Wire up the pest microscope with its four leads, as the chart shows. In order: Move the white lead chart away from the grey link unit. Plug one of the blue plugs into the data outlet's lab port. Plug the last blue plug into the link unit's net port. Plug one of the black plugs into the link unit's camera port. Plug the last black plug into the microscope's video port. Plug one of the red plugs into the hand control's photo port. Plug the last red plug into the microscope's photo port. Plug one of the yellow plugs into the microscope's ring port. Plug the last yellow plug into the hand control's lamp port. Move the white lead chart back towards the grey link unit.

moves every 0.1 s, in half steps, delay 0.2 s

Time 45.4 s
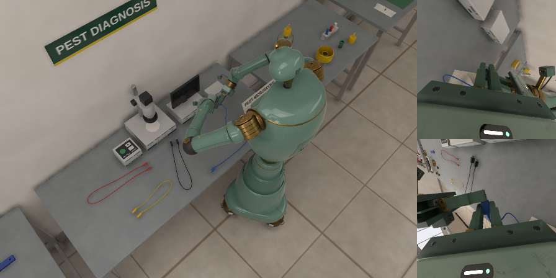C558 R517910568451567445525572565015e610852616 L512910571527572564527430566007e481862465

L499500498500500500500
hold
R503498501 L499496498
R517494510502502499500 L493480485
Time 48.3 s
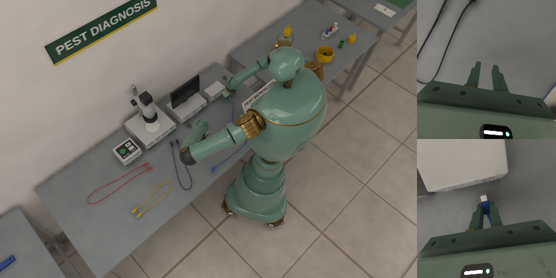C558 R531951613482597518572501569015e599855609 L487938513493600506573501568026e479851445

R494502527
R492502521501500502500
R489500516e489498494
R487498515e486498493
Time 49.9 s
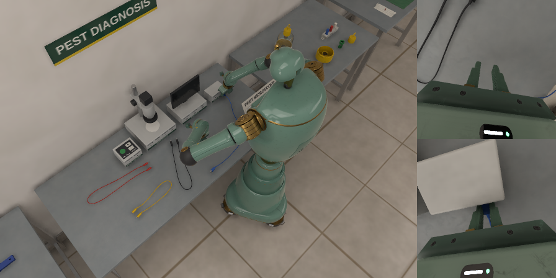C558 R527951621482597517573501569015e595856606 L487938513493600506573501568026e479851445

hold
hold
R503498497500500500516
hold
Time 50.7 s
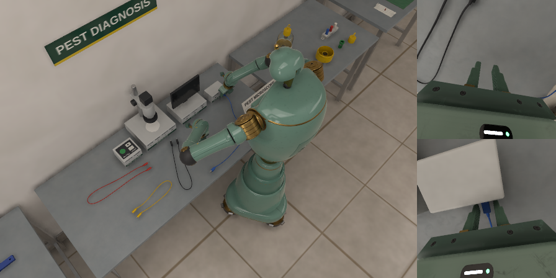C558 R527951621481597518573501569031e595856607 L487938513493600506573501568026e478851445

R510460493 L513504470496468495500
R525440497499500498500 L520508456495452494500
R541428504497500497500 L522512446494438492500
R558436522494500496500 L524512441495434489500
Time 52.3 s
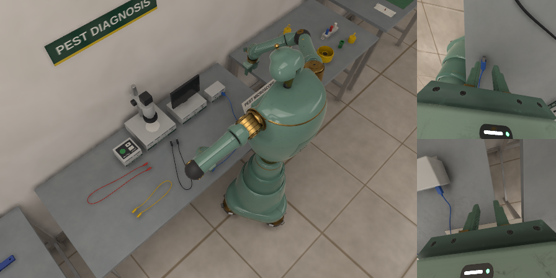C558 R568919642491599507573502569031e636831627 L504946476514598511434501575031e486839421

hold
L502500499500500500500
hold
hold
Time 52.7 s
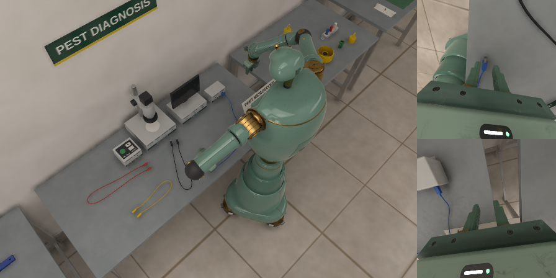C558 R569918642492599507573501569031e636831627 L504947475514598512432501574028e487839421

hold
L501520497500492500500
L505540496500486500500
L505548498500486500500e500532515
L504544500
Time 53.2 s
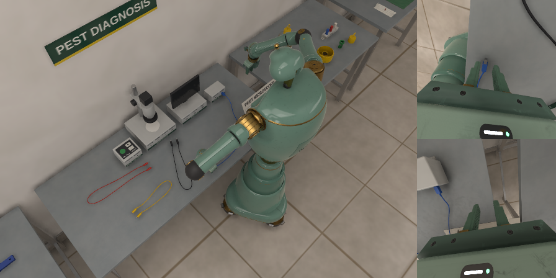C558 R569918642492599507573501569031e636831627 L504951475513598512429501570028e487842422

R500500500 L503530503501496502500
L504518500500498500472
hold
hold
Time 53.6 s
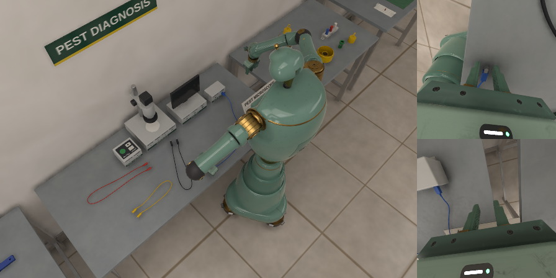C558 R569919642492599507573501569031e636831627 L505958475513598513426501567026e487847424

hold
R498498496 L500496500
R491496484499500503500 L500476500
R482492469496500506500e498492501 L497452503501502502500
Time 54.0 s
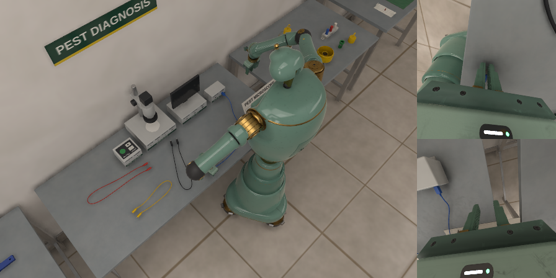C558 R569918642492599507573501569031e636831627 L505958475513598513426501567007e487847424

R468486449494500511500e498492501 L489432520506512504500
R459482433491500515500e498492501 L478424543514524507500
R456480426492500517500 L470424564520536511500
R454480422492500517500 L469428577525542511500
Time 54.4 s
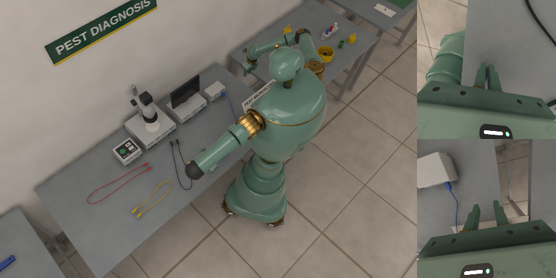C558 R562916632484599503572510568031e635829627 L503945480511598517432495573007e486839421

R454480422490502517500 L478434589526546510500
R455480424490502517500 L495442596528548509500
R455480424490502517500 L511448603529548511500
R455480424490500517505 L522454602530546508500
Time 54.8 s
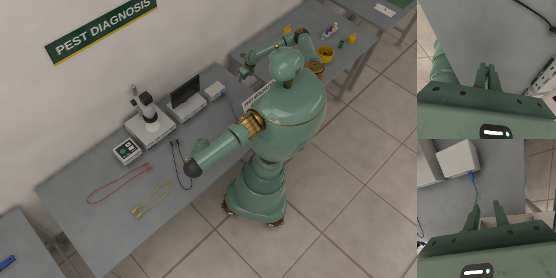C558 R553911615472596497571523567031e633830627 L498931498511594532461475589007e484836423

R455478424490500517500 L528454601529546507500
R455480424492502517496 L533454599530546504500
R455478424492502517500 L533456599530546500500
R455478424490502517500 L533456599530546498500e480524559
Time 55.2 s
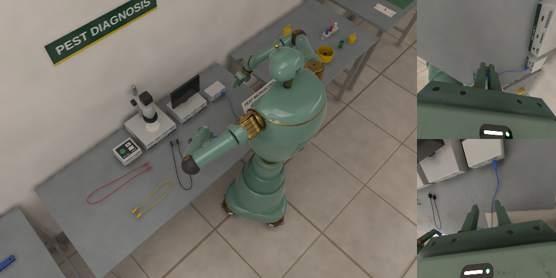C558 R544908601462592491568534564036e630832627 L503922518518588544491457590007e482840428

R457480429492502517500 L534456601529546496500
R463482438493502514500 L535456598529546496500
R472486451494502511500 L535460598529546491500
R481490467495500509500e482506495 L535464598528544490500
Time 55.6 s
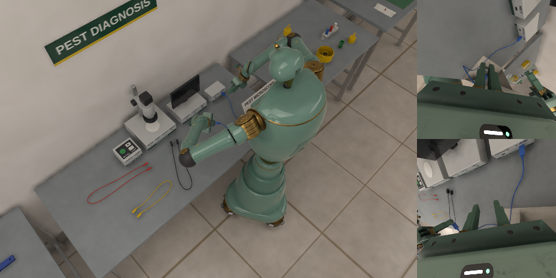C558 R534903583450586486564547560032e622837625 L511912542539575553522436574007e477848444

R489494481498500505500 L536476600526542489500
R493496490499500503500 L533488599524538489500
L532502600522532490500
L527514595520526491500
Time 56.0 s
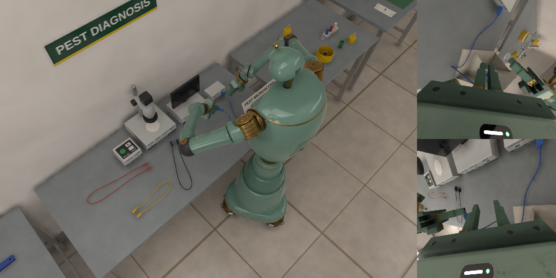C558 R531902578447583485563551559032e619838624 L518906563562561550536422551007e478857465

L523518575514520492500
L515514553508514494500
L508508532505508498500
L505504515
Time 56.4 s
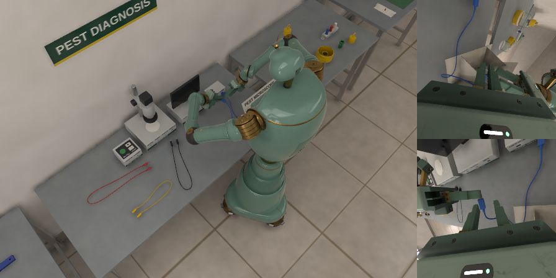C558 R531902579447583485563551559032e619838624 L522909580573551545538414535007e486865485

L502502505502500499500
L500500500
L499500498500500500500
hold
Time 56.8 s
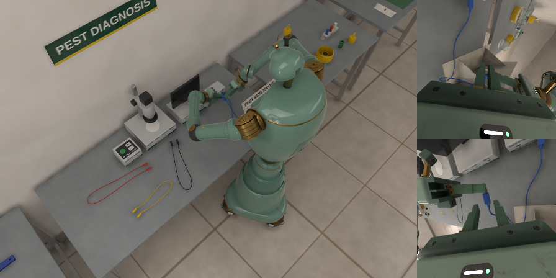C558 R531902578447583485563551559032e619838624 L523910583574550545537414533007e487866487

L502498499
B500504500
B500512500
B500521500
B500529500
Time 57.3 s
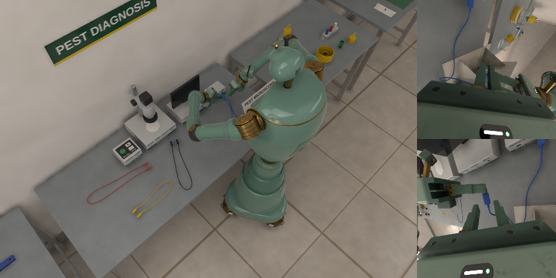C558 R531902578446583485562551559032e617838622 L522910582574550545538414534007e485866486

B500536500
B500542500
B499547500
R499498498 B499552500
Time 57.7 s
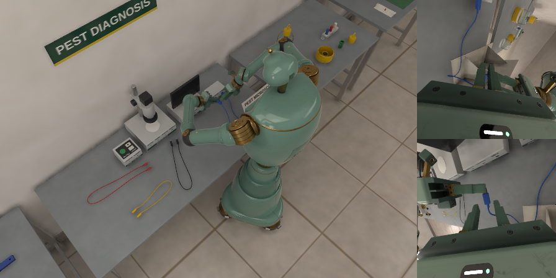C558 R520902568446583485562551559032e606838612 L512910572574550545538414534007e474866475

B500554500
B500555500
B500556500
B500553499
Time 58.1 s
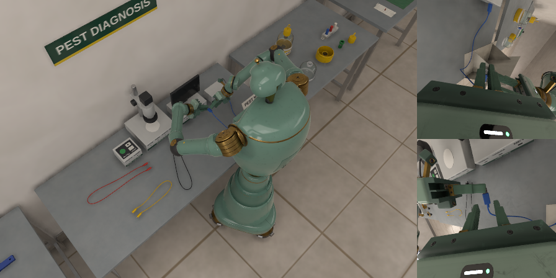C558 R504901553447583485562551559032e589838596 L496910557574550545538414534007e458866459

B500550499
B499544500
B499539500
B500532500
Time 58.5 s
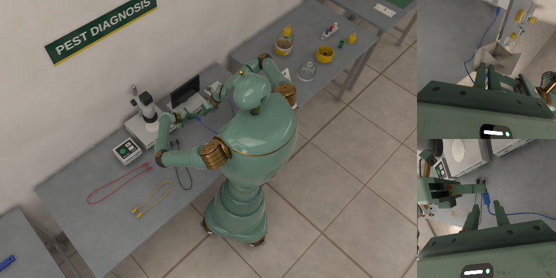C558 R488901537447583485563551559032e574838581 L479910541574550545538414534007e442866445

B500524500
B500516500
hold
hold
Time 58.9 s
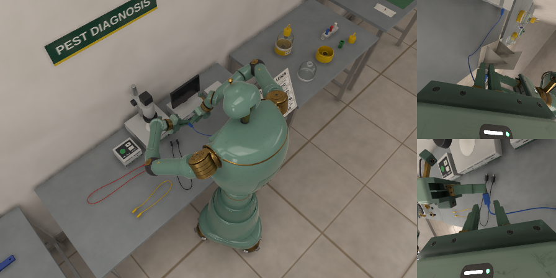C558 R478902529447583485563551559032e566838574 L470910533574550545538414534007e434866437

hold
hold
hold
hold
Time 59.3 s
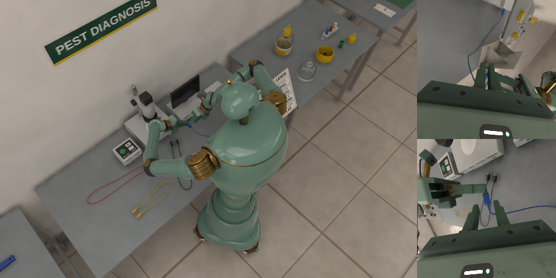C558 R478901529446583485563551559032e566838574 L470910533574550545538414534007e434866437

hold
hold
hold
hold
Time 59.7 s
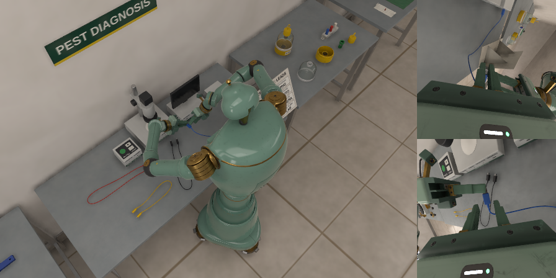C558 R478901528447583485563551559032e566838574 L470910532574550545538414534007e434866437

R493514499
R484530498
R480538496
R480534496
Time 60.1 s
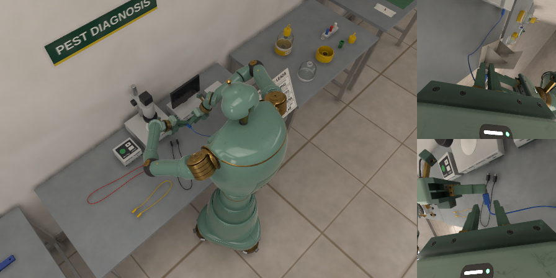C558 R478903528446583485563551559032e565839573 L470910532574550545538414534007e434866437

R486522498
R493512499501500502468
R497504499
R500502500
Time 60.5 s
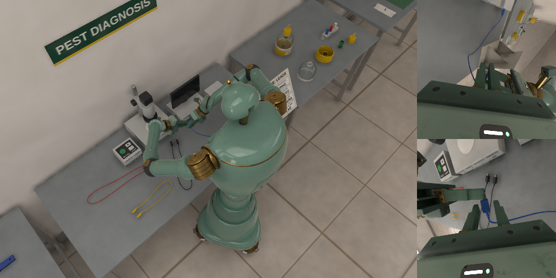C558 R473910528447583485563551559030e562844571 L470910532574550545538414534007e434866437

hold
L500498500500500500519
hold
hold
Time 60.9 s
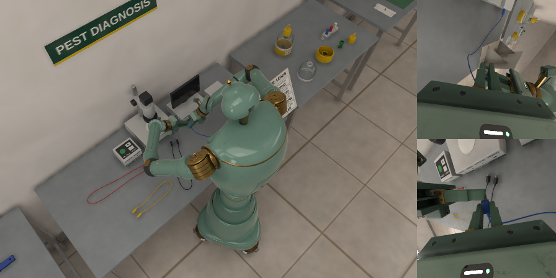C558 R473910527446583485562551559015e562844571 L470910532574550544538414534009e434866437

hold
R504498498 L498498496
R516494502501500497500 L490492491
R531494510504500494500 L476484486
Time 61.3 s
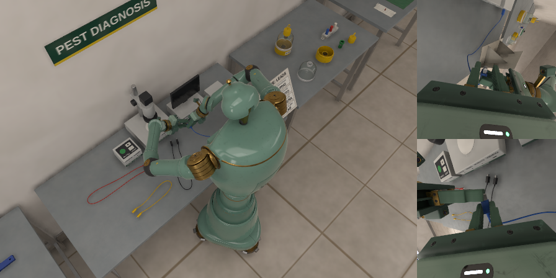C558 R473910528446583485562551559015e562844571 L470910532574550544538414534026e434866437

R537514538509500490500 L456482480496498506500
R538540566513500485500 L444490477489496516500
R538552584517500484500 L454518486482494528500
R537552588516500482500e511488506 L472546497475492537500
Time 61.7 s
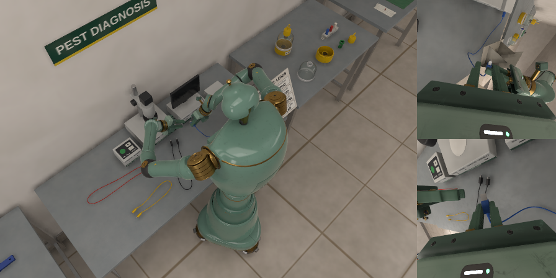C558 R479912533451586489565545561015e565842572 L463907529572554544540416536026e432863435

R539550588516500482500e506490504 L485558505473490543500
R538550586516500482500e505496502 L486558504474490545500
R538552586516500482500e502504499 L484556503474492545500
R537550587517500484500e497506499 L481554502474492545500
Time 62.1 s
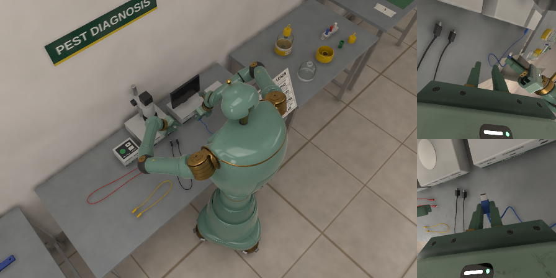C558 R488925554464593501570527566015e568841573 L457919528548581534560441555026e428856439

R537550587519500483500 L481554502475494546500
R536550585516500482500 L483554501477496546500
R531556574515502485500 L484546503479496542500
R522560560512502488500 L486538502481498537500
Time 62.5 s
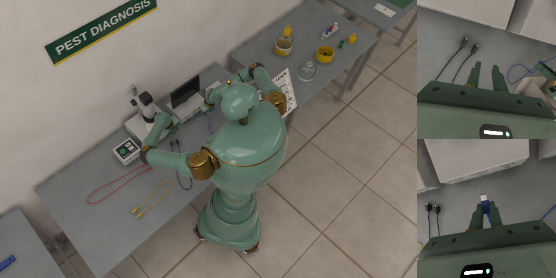C558 R495937573476596512572509569015e567843573 L452931529517597519571475565026e432853451

R511556534508500494500 L489528500484498529500
R502544514 L493518499489498520500
R496528502 L497510499494500511500
R497516499 L499504498
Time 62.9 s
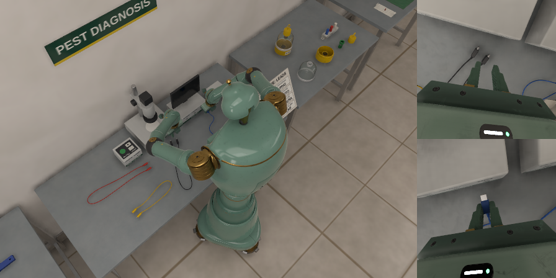C558 R498949582482597518573501569015e564850569 L450937529495600508573498568026e438853460

L500502500499500503500
hold
hold
hold
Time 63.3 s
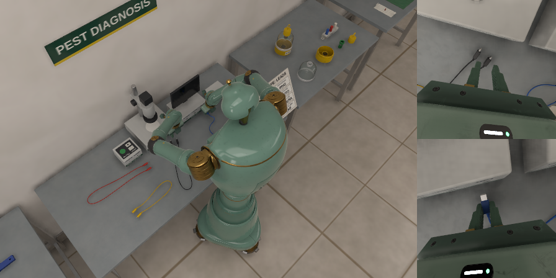C558 R498951582481597518573501569015e563851568 L449938530493600506573501568026e439853461

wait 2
L501498497
R499500498 L500498496
L499500498
hold
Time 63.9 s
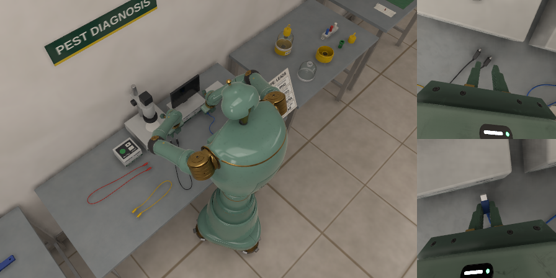C558 R498951582481597518573501569015e563851568 L449938529493600506573501568026e439853461

R500498500
R501498502
R499500513
R499502522
R495502524
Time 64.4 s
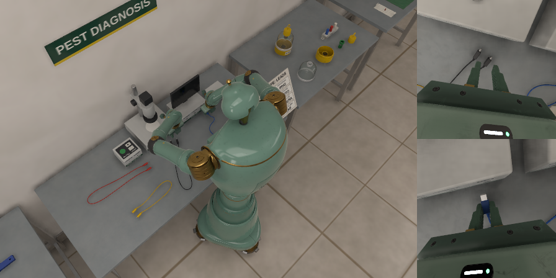C558 R498951582481597518573501569015e563851568 L449938529493600506573501568026e439853461

R492500521
R489498516
R488498512500500500500
R487498515
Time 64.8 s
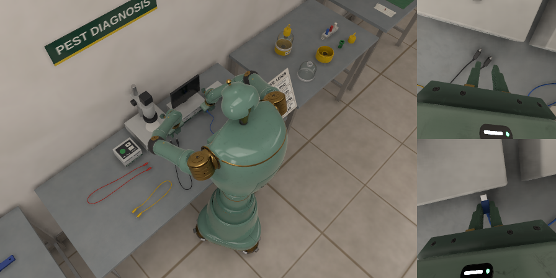C558 R496951587481597518573501569015e561852567 L449938529493600506573501568026e439853461

R482498519
R478498523
R480502520
hold
